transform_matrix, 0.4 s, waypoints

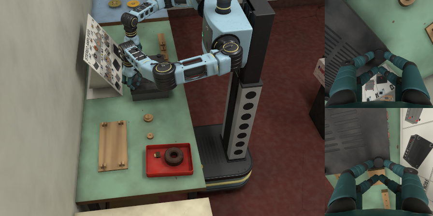R 472 -227 917, 0 0 -100, 99 -15 0, 18, tips 18 -17 130, 19 17 130, -19 6 127, -19 -7 127. L 489 17 918, 0 0 -100, 69 73 0, 18, tips 19 18 131, 19 -17 131, -19 -7 128, -19 6 128. Base. Camera 428 1248 2030, -5 -68 -73, -99 11 -4
right matrix: 0.155 0.988 0.000 0.472 0.988 -0.155 -0.003 -0.227 -0.003 0.000 -1.000 0.917; gripper: 0.018; thumb: 0.018 -0.017 0.130; index: 0.019 0.017 0.130; middle: -0.019 0.006 0.127; ring: -0.019 -0.007 0.127
left matrix: -0.725 0.688 -0.002 0.489 0.688 0.725 0.001 0.017 0.002 0.000 -1.000 0.918; gripper: 0.018; thumb: 0.019 0.018 0.131; index: 0.019 -0.017 0.131; middle: -0.019 -0.007 0.128; ring: -0.019 0.006 0.128
base: 0.000 0.000 0.000

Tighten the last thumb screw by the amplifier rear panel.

right matrix: 0.376 0.927 -0.003 0.468 0.927 -0.376 -0.001 -0.224 -0.002 -0.002 -1.000 0.918; gripper: 0.003; thumb: 0.019 -0.007 0.127; index: 0.019 0.001 0.124; middle: -0.019 0.003 0.125; ring: -0.019 -0.003 0.125
left matrix: -0.550 0.835 -0.003 0.486 0.835 0.550 0.003 0.015 0.004 -0.001 -1.000 0.918; gripper: 0.003; thumb: 0.018 0.007 0.127; index: 0.020 -0.002 0.125; middle: -0.019 -0.002 0.125; ring: -0.019 0.001 0.125
